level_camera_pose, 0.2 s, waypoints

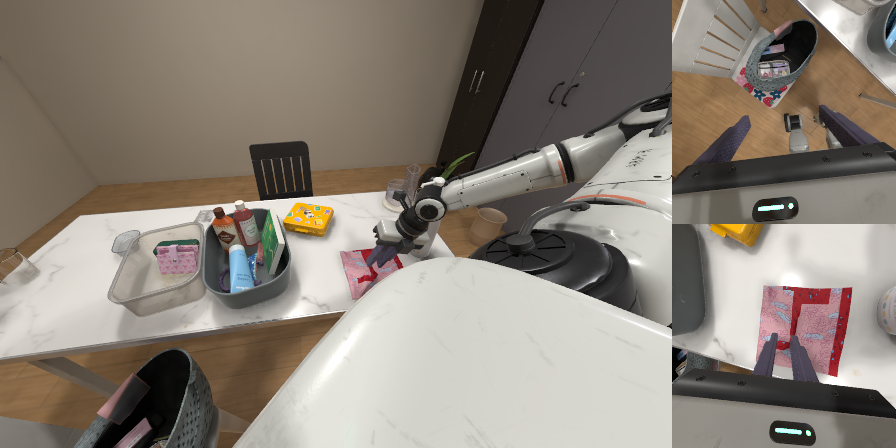R 116 504 442, -33 93 18, 94 30 17, 24. L -383 270 -14, 0 100 0, 59 0 81, 128. Camera 1312, 0 63 78, 100 0 0
R529626360467593518594530517024 L404567246500600500559500581128

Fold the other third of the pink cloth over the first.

R527624357481595525597516516024
